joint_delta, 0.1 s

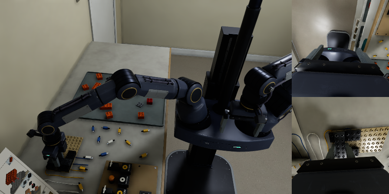R joints 46 50 -27 46 12 69 26, 376 -710 37, 0 0 -100, -100 -1 0, 31. L joints -42 20 10 100 -16 77 58, 308 -19 264, 0 0 -100, 0 -100 0, 110. Torso joints 480. Base. Camera 945 -304 906, -77 -7 -64, -12 99 4

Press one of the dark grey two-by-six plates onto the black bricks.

R504513503502503487499469 L499501500496500503500500 T499 B500500500
